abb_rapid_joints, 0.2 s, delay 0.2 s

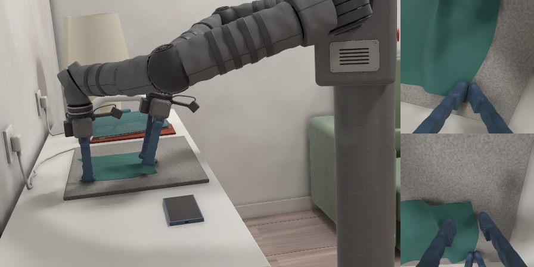R joints 84 -3 -102 78 -133 82 -148, 541 158 858, 27 12 -96, -52 85 -4, 40. L joints 71 26 -77 56 105 -99 91, 677 234 826, 3 -3 -100, -53 85 -4, 1. Camera -50 1449 1251, 31 -92 -24, -95 -30 -8
T_ROB_R: MoveAbsJ [83.7,-3.3,-101.8,78.1,-133.0,82.0,-148.2], vmax, fine, tool0;
T_ROB_R: g_MoveTo 40.0;
T_ROB_L: MoveAbsJ [71.4,26.0,-76.5,56.1,104.7,-99.4,91.1], vmax, fine, tool0;
T_ROB_L: g_MoveTo 1.5;

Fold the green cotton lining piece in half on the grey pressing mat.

T_ROB_R: MoveAbsJ [81.0,-4.4,-102.2,75.1,-133.6,79.6,-147.3], vmax, fine, tool0;
T_ROB_R: g_MoveTo 33.0;
T_ROB_L: MoveAbsJ [71.0,25.6,-76.5,55.4,104.6,-99.0,90.5], vmax, fine, tool0;
T_ROB_L: g_MoveTo 4.3;
